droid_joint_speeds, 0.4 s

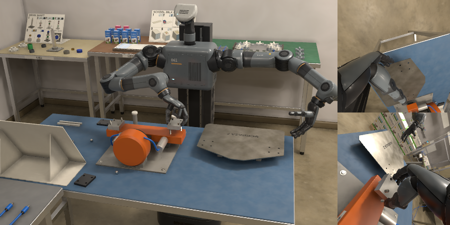R joints 54 47 -51 125 66 -64 -17, 496 39 141, 33 2 -94, -3 100 1, 54, tips 18 7 124, 26 78 125, 6 78 124, -14 43 56. L joints -14 96 -8 56 -35 88 -111, 436 580 160, 41 -88 -26, 11 -24 97, 96, tips 17 13 122, 29 -106 123, 6 -107 125, -18 -107 121. Torso joints 587. Base. Camera 2174 516 990, -87 -27 -41, -28 96 -3

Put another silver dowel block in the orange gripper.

[-0.08, -0.01, -0.07, -0.01, -0.10, 0.07, -0.02, 0.59, 0.000, 0.000, 0.000, 0.000, 0.000, 0.000, 0.000, 0.000, 0.000, 0.000, 0.000, 0.000, -0.01, 0.00, 0.01, 0.00, 0.00, 0.00, 0.00, 0.00, 0.000, 0.000, 0.000, 0.000, 0.000, 0.000, 0.000, 0.000, 0.000, 0.000, 0.000, 0.000, 0.000, 0.000, 0.000, 0.000]
